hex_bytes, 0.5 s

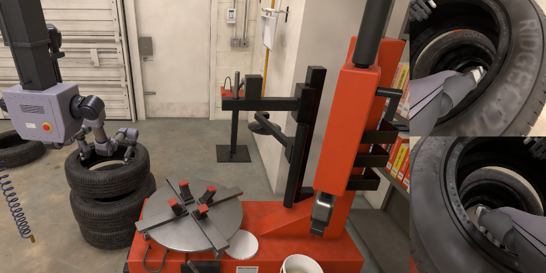R -499 1099 1663, 49 84 -23, -86 51 3, 0, tips 54 100 77, 24 74 102, 5 68 103, -13 67 100, -33 69 87. L -936 1096 1739, -55 83 -9, -83 -51 23, 0, tips 62 -97 79, 23 -71 100, 5 -67 99, -13 -63 97, -33 -69 89. Base. Camera 1732, 0 46 89, 100 -1 0

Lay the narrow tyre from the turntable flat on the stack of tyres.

75591EADC800800800FFF80080080080080080080080080080080080080080080075561CA7A800800800FFF800800800800800800800800800800800800800800800800800800
